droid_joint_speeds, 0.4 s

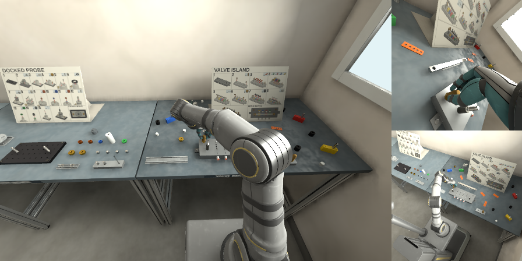R joints -6 22 27 90 -45 81 113, 486 104 62, 0 2 -100, 35 -94 -2, 9, tips 11 26 105, 18 46 105, 3 50 105. Torso joints 425. Base. Camera 21 157 551, 72 -2 -69, -3 -100 0

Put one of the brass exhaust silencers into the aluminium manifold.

[-0.14, 0.38, -0.18, -0.60, 0.30, 0.60, 0.67, 1.00, 0.003, 0.002, -0.002, 0.000, 0.000, 0.000, 0.000, 0.000, 0.000, 0.000, 0.000, 0.000, 0.000]
